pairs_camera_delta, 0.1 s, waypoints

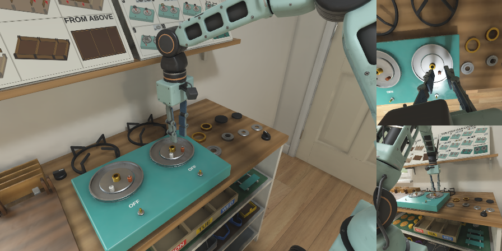R -33 24 686, 2 84 54, 65 -42 64, 32. Base. Camera 1291, -2 -85 -53

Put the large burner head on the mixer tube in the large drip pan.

position x=+58 y=-10 z=+23 rotation rx=-0.7 ry=-20.0 rz=-13.1 grip=+42 | base forward=+0 left=-1 turn_left=+0.0
